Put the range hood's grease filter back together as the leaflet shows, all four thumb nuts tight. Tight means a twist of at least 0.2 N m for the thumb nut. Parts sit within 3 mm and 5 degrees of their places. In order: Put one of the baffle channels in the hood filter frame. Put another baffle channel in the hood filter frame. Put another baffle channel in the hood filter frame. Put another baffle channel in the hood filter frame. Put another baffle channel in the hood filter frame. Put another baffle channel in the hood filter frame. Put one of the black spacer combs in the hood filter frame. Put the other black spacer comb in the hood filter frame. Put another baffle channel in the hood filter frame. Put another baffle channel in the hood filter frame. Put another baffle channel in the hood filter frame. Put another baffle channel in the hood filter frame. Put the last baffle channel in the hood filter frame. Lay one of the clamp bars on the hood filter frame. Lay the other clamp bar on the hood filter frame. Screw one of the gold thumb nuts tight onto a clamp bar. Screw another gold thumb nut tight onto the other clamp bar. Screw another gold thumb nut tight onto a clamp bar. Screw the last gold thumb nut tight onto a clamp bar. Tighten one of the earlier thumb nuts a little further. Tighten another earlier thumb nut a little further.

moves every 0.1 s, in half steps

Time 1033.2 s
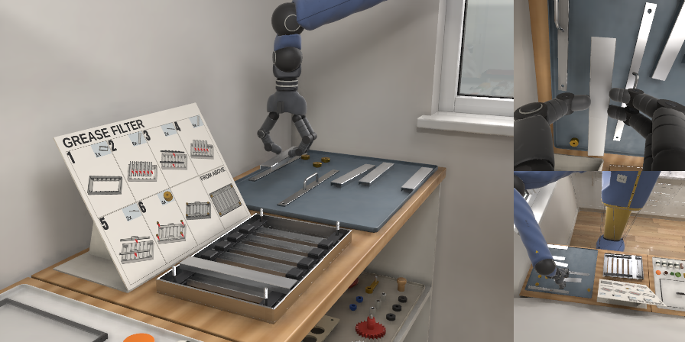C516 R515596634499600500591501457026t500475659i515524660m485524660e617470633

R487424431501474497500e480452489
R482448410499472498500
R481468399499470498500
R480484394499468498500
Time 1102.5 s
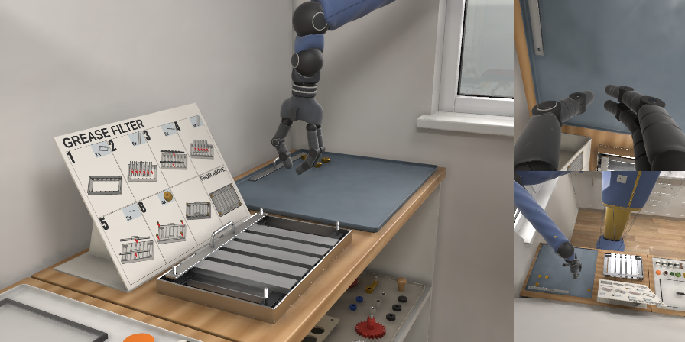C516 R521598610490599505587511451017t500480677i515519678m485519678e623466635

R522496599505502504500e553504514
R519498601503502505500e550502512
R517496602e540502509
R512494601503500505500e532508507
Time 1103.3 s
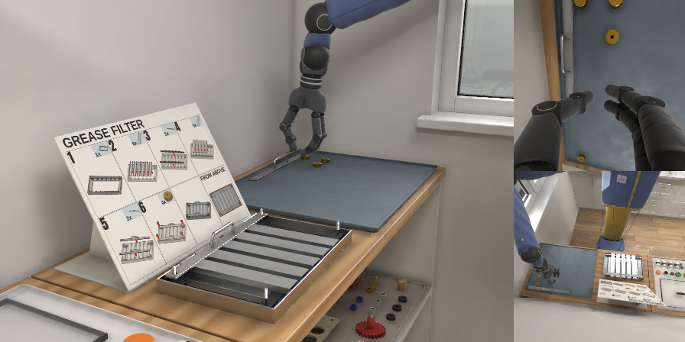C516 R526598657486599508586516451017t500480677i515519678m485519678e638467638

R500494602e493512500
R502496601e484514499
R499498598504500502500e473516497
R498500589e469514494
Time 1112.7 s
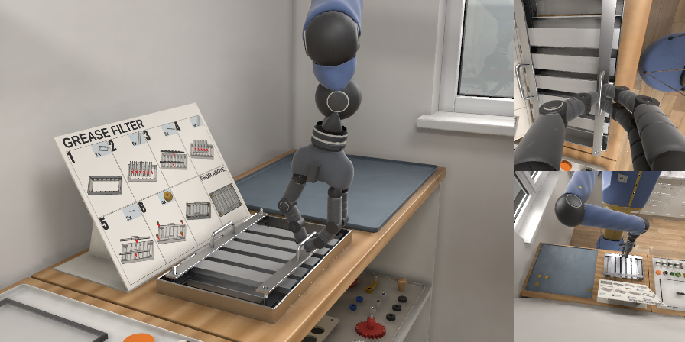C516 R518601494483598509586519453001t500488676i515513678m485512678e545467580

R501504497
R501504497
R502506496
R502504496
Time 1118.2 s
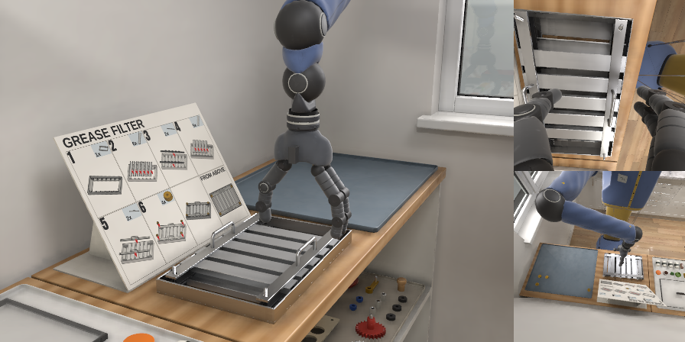C516 R516598507500600500588500453130t500423677i515575679m485575678e559466596

R504502563500494500500t500506500i500490500m500489500
R504500563500492500500t500507500i500488500m500487500
R506502561500492500500t500508500i500488500m500487500
R506502561500492500500t500508500i500488500m500488500
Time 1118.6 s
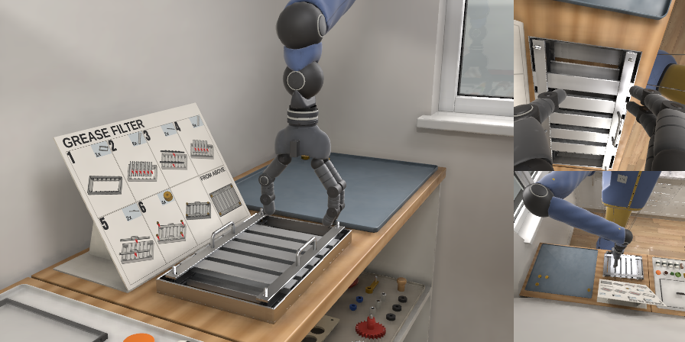C516 R517599524500600500591500458104t500432677i515559678m485558678e568465605

R504500563500492500500t500509500i500488500m500488499
R504500563502490499500t500509500i500488496m500488494e539492532
R504500563503490501500t500509500i500488491m500488489e540490530
R504502563501490502500t500509500i500487484m500487484e542494529
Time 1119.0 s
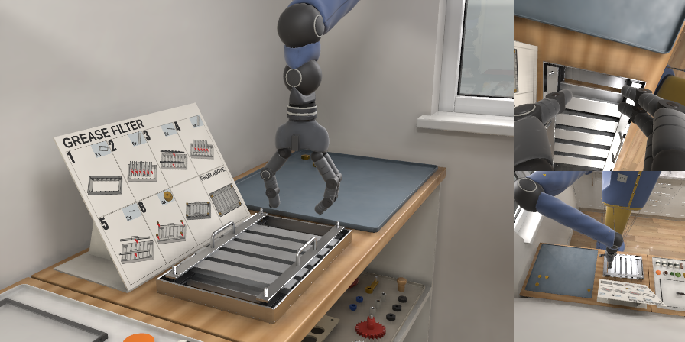C516 R518600538500600500594500465078t500442677i515544674m485542672e578463613

R504502563500490500500t500509500i500488486m500489488
R502498562500490500500t500512493i500489491m500489493
R500502563500490500500t500512489i500492497m500497498
R494502562500490500500t500512484i500496499m500495499
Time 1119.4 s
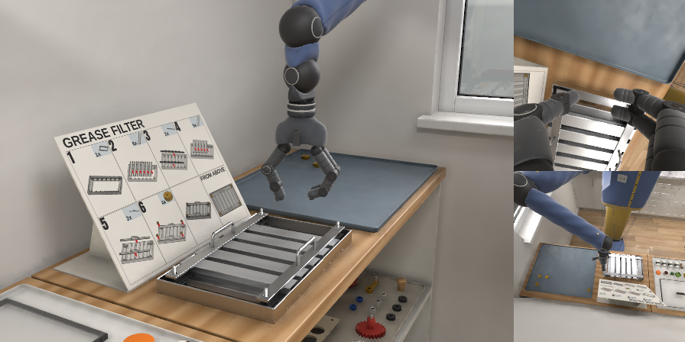C516 R519601553500600499596500473050t500457671i515530660m485529660e587462619

R489500561503488501500t500512488i500497500
R483500560503488501500t500510493m500497500e520494511
R479498558500490500500t500507497e515494507
R473498555500490500500t500495504i500498499m500498500
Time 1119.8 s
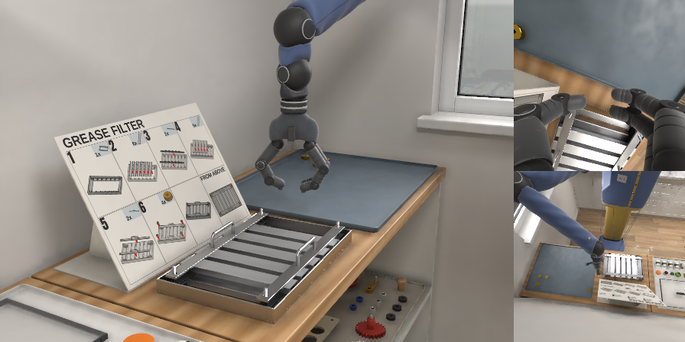C516 R515601567500600499598500481034t500470659i515527660m485527660e592461621

R466498553501490502500t500493503i500499500m500499500
R460500552501490502500t500503499m500501500
R457498547503490501500m500501500
R454498542503490501500
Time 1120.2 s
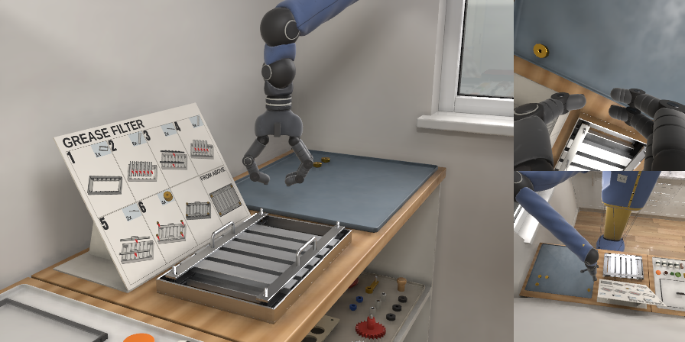C516 R507602579500600500599500489034t500470659i515526660m485527660e591461621

R450496537500492500500e475500485
R447498536500492500500e470500482
R446498535501492502500
R447498532501492502500
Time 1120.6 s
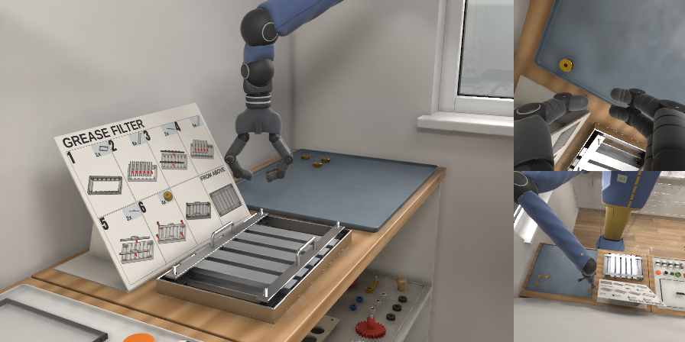C516 R495602588500600499600500496032t500472658i515526660m485527660e585461617

R448498534501492502500
R448502531501494502500
R453504527501496502500
R461506525
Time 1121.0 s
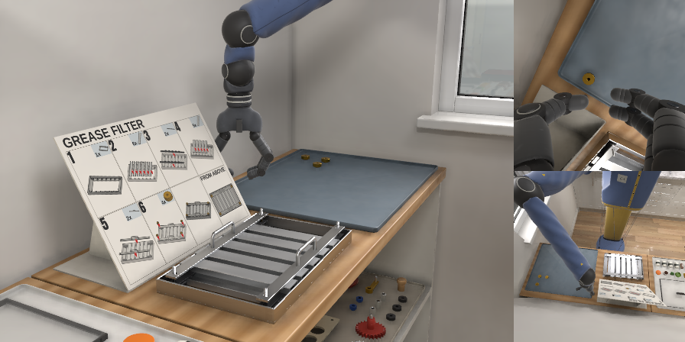C516 R485602594500600499600500500032t500472658i515526660m485527660e578463613

R469508519
R477512513
R486514507
R494514502
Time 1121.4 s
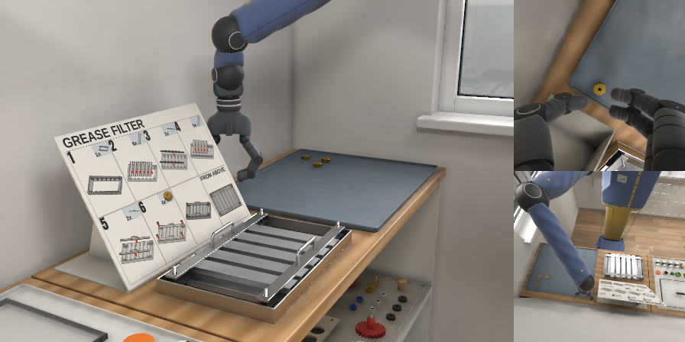C516 R478606599500600499600500501032t500472658i515526660m485527660e574466610

R501510497
R502504496
hold
hold
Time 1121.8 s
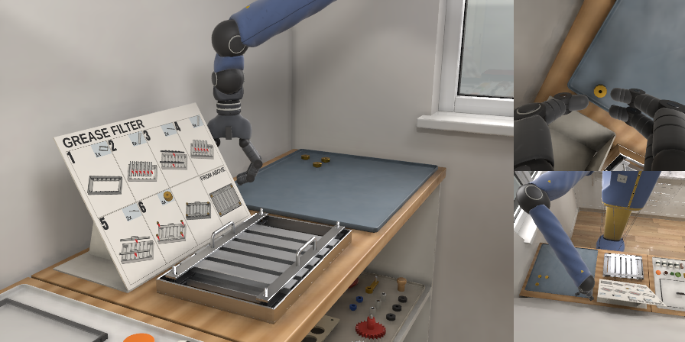C516 R478608599500600499600500501032t500472658i515526660m485527660e574467610

hold
hold
R501496497
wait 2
R501510497502500499500
R501526497e486520490
R502534496e487522492
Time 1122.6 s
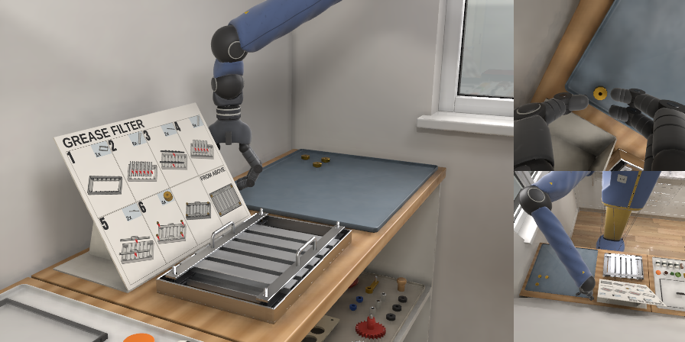C516 R478611599500600500600500501032t500472658i515526660m485527660e573469609

R501528497
R501522497
R502518496
hold
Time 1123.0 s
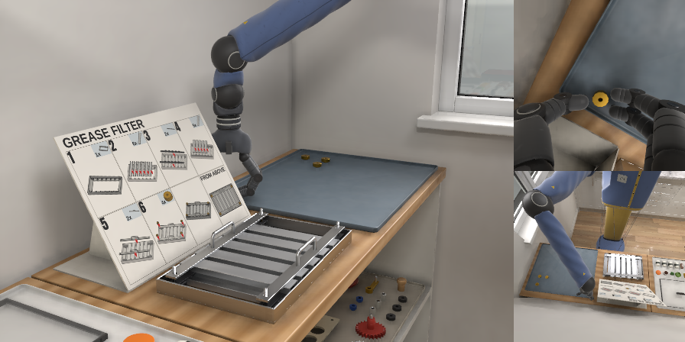C516 R478617599500600500600500501032t500472658i515526660m485527660e571472609

R501500497
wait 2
Rt500503500i500496500m500496500
Rt500504500i500495500m500495500
Ri500495500m500495500
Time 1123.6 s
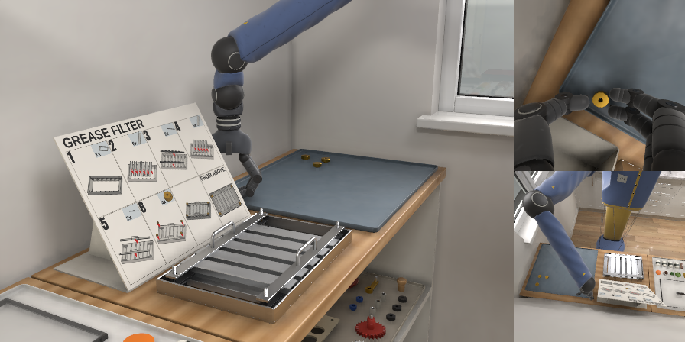C516 R478617599500600500600500501027t500474659i515523660m485524660e571472608

Rt500503500i500495500m500495500
Rt500503500i500495500m500495500
Rt500503500i500495500m500495500
Rt500504500i500495500m500495500
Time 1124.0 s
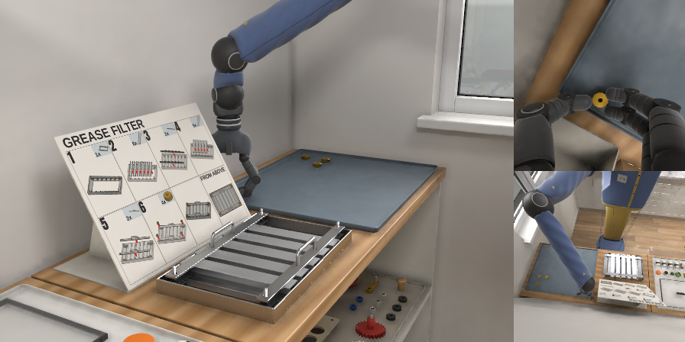C516 R478617599500600500600500501018t500478659i515518660m485518660e571472609

Rt500504500i500495500m500495500
R501496497t500499500i500499500m500499500
Rt500502498i500498498m500498498
Rt500504497i500496497m500496497
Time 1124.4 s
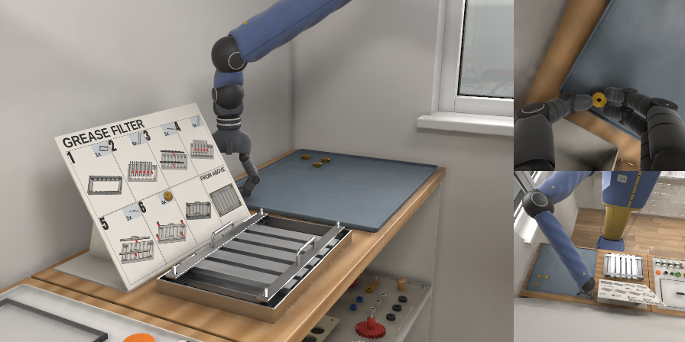C516 R478617599500600500600500501016t500478659i515516661m485516660e571472609

Rt500506497i500495497m500496497
R501492497
R501472497t500507497i500494497m500494498
R502446496
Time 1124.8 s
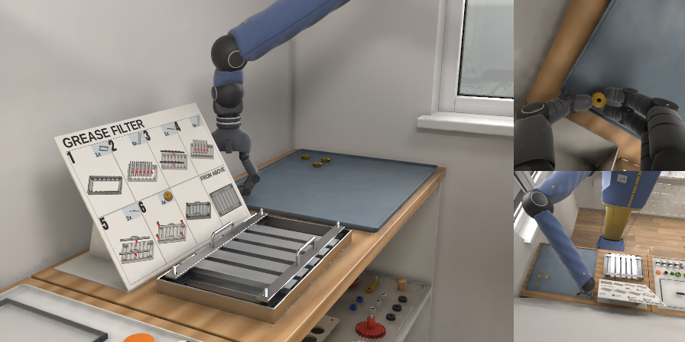C516 R478616599500600500600500501015t500478659i515516660m485516660e572471609

R504418495
R510400493
R523400484
R539410473
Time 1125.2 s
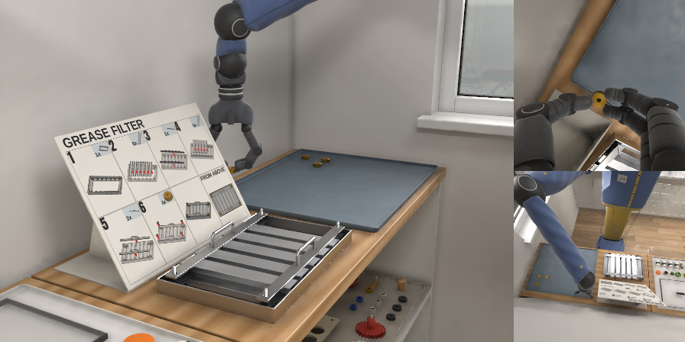C516 R480596597499600500600501501015t500478659i515516660m485516661e578458612

R560434461e541454520
R576462448499496498500e546468524
R580482440499480498500e538480520
R574494439499462498500e529484514
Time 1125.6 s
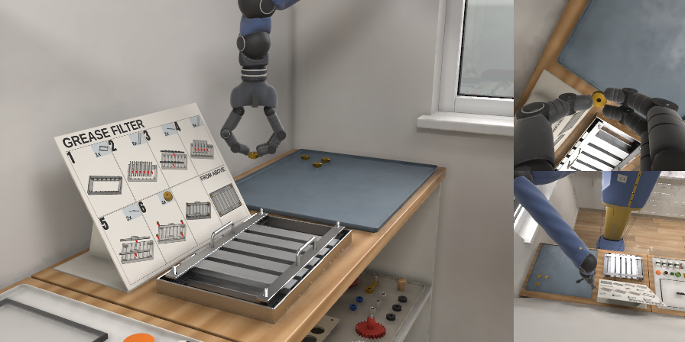C516 R495586587499600500600501507015t500478659i515516660m485516661e588449617

R566498440501448497500
R558498443501440497500
R549498444499438498500
R542498449499440498500
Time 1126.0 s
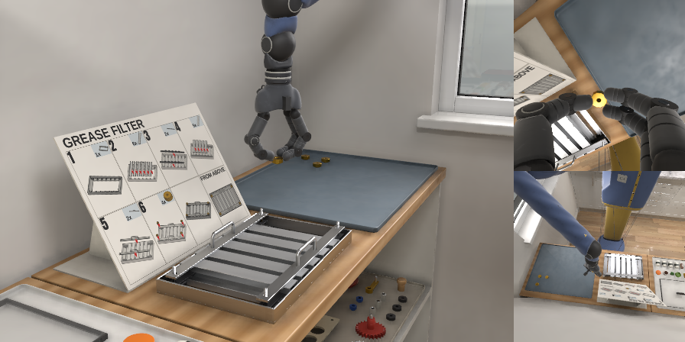C516 R508586575499600501587500549015t500478659i515516660m485516661e592445618

R539498451499440498500e498482494
R538498449499438498500e497480492
R536496451499438498500e493486490
R535496452499440498500e501506502
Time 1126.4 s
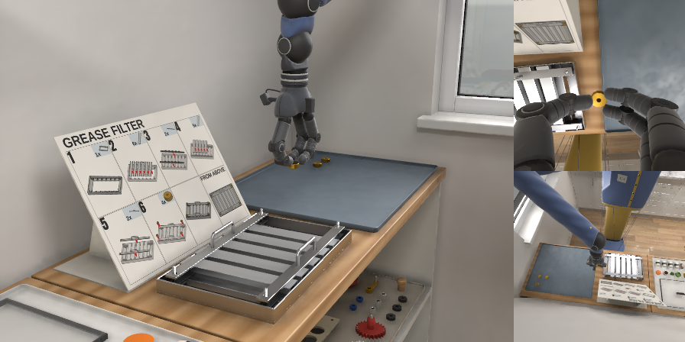C516 R517586565500600500556500583015t500478659i515516660m485516661e591440616

R535498452499438498500e505524511
R533500453500438500500
R533498453500440500500
R534496450499440498500
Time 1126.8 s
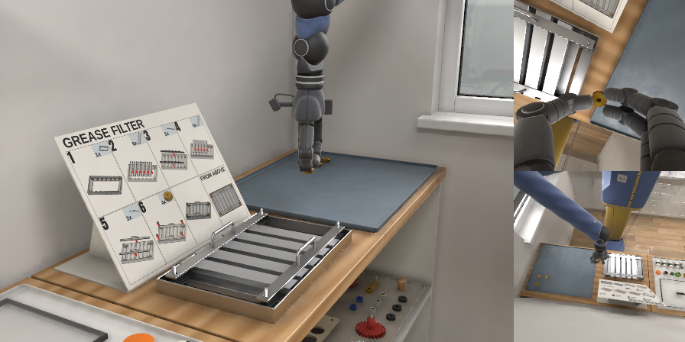C516 R524586555499600500512500599015t500478659i515516660m485516661e591441616

R534498447499438498500
R535502449500440500500e481492484
R537506448500440500500
R537512445499438498500
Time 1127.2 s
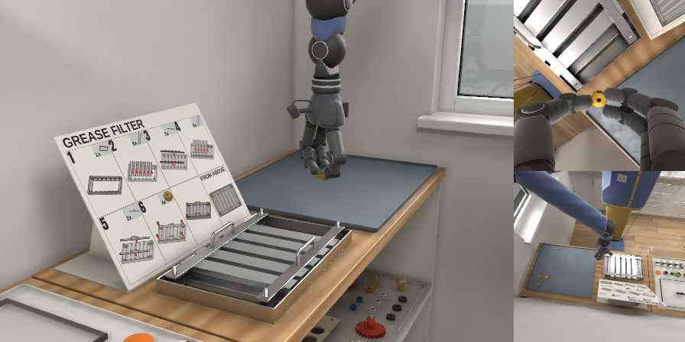C516 R532587544499600500465500594015t500478659i515516660m485516661e587439613

R539524444499438498500
R535538449500442500500e466522482
R525550463500456500500
R512554479500472500500
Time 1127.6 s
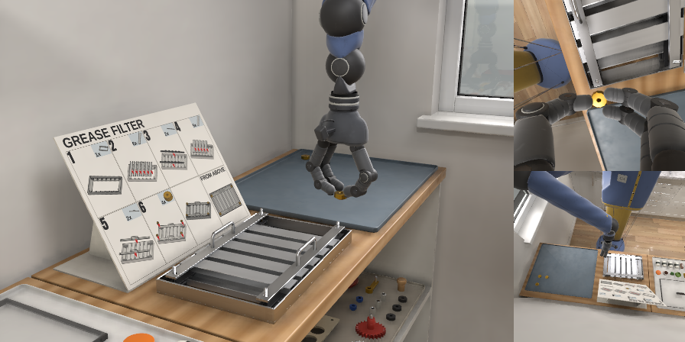C516 R538594534500600500432500573015t500478659i515516660m485516661e579443609

R506544491500486500500
R503530498
R502514499
R501502497
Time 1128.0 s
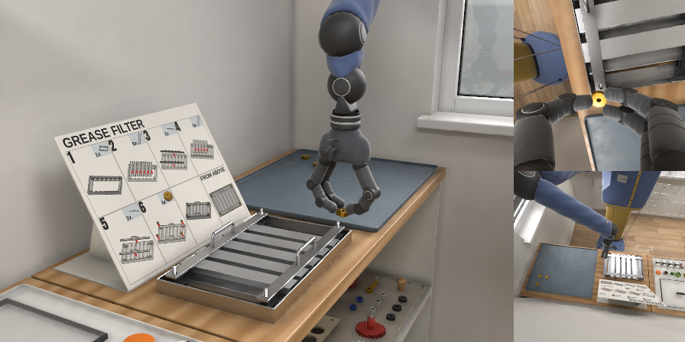C516 R539604533500600500425500566015t500478659i515516660m485516661e576449609

hold
hold
R499498496
R495498493
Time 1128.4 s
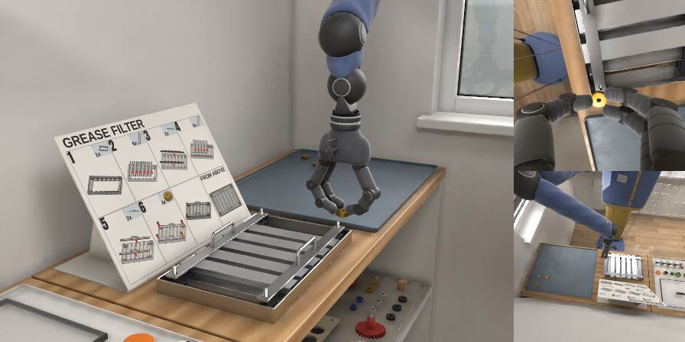C516 R539604533500600500425500566015t500478659i515516660m485516661e576449608

R494498492
R493500490i500495498m500494496
R495500489
R495500489
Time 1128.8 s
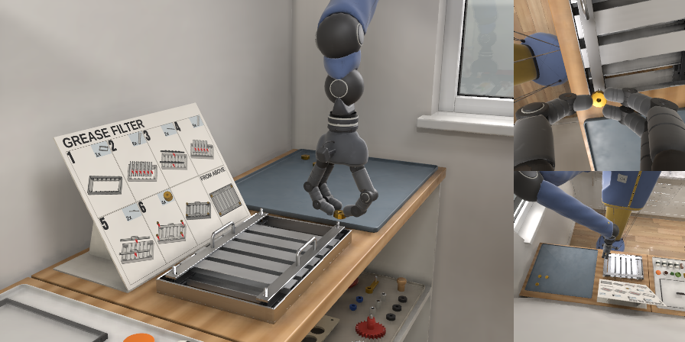C516 R538604531500600500425500567015t500478659i515516660m485516660e574450607

R495502493
R498506497
R501506497
R501506497
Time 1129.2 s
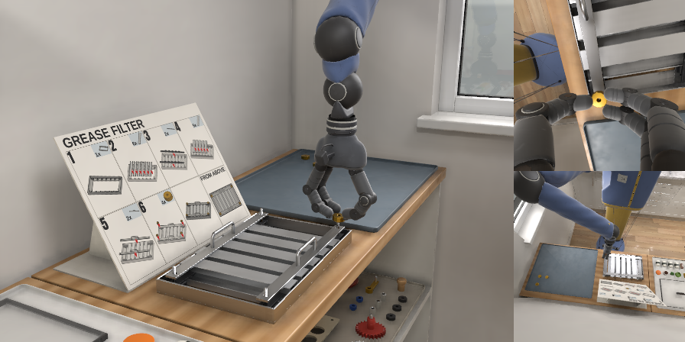C516 R537606531500600500425500567015t500478659i515516660m485516660e573451607

R501506497
R501508497
R501496497
R502492496
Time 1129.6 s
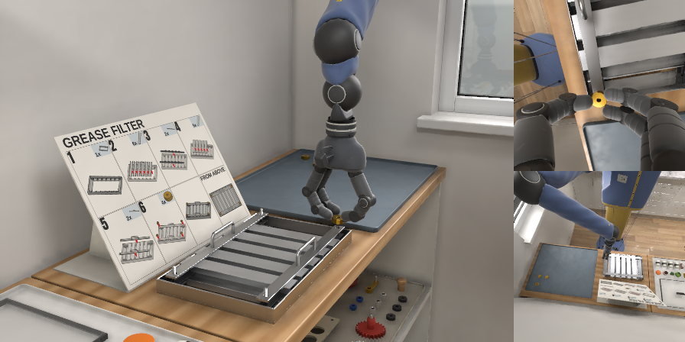C516 R537606531500600500425500567015t500478659i515516660m485516660e573452607

hold
hold
R501498497
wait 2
R501502497
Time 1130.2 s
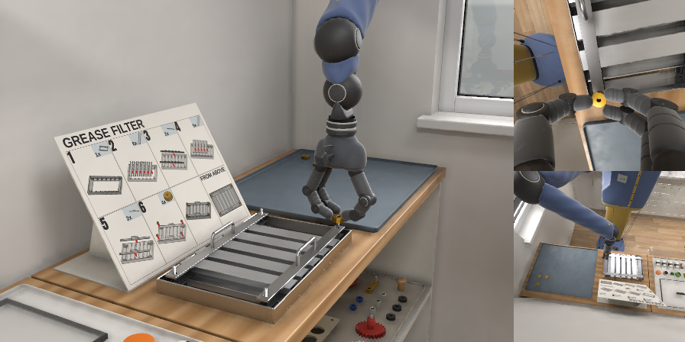C516 R537606531500600500425500567015t500478659i515516660m485516660e573452607

R501506497
R501510497
R502510496
R502508496
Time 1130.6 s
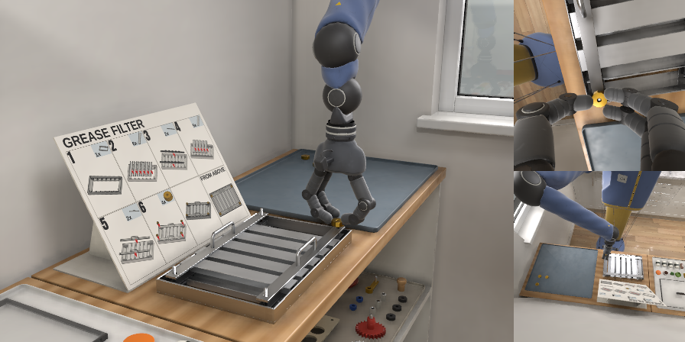C516 R537608531500600500425500567015t500479659i515516661m485517660e572454607

R502508496
R501496497
R501496497
hold
hold
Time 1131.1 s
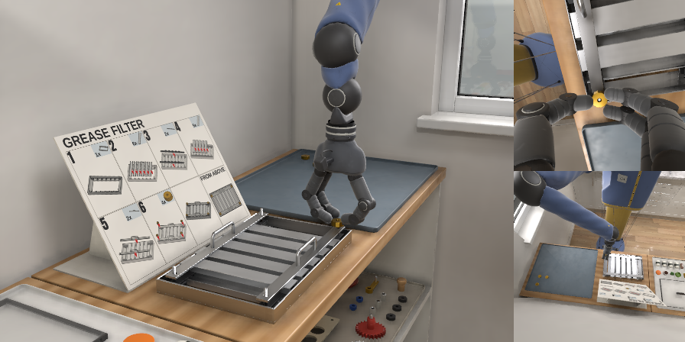C516 R537608531500600500425500567015t500479659i515517661m485517660e573454607

hold
hold
R502498496500540500500i500493497
R502498496500580500500t500507496m500492496
R502498496500594500500e513524515
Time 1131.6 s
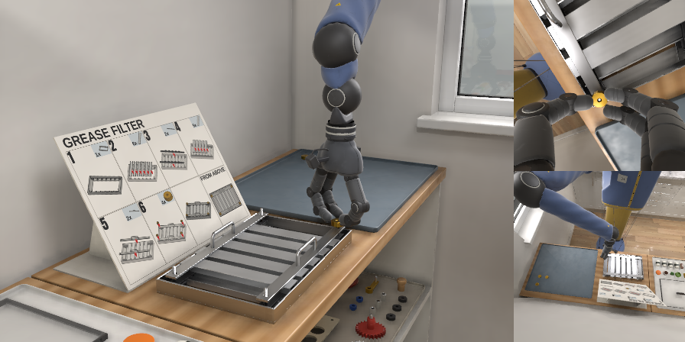C516 R537608531500600500456500590015t500479659i515517661m485517660e574457609

R503498498500594500500
R502498496500594500500
R502498496500596500500e511522512
R502498496500596500500
